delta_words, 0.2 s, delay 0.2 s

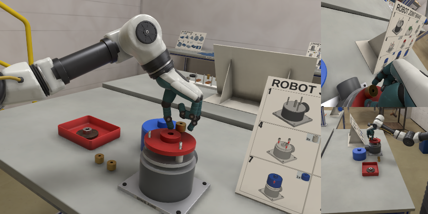R 65 236 555, 0 100 0, 100 0 4, 18, tips 15 24 124, 15 70 126, 6 43 74, -10 40 66, -21 39 59. Base. Camera 387, 3 33 94, 100 -8 0

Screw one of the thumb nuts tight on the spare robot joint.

R right 0 ccw 20 open 1t500500500i500499500m500500500r500500500l500500500 B500500500
